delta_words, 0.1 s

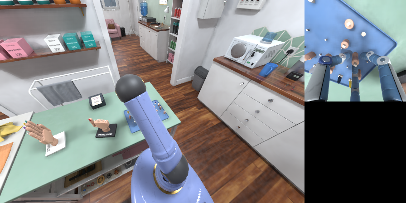R -125 695 473, 0 100 0, -89 0 -46, 31, tips 0 -24 147, 20 12 147, -21 12 146. Base. Camera 731, 0 72 69, 100 0 0

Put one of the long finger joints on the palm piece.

R right 0 tipaway 0 close 4t500503500i497498500m502499500
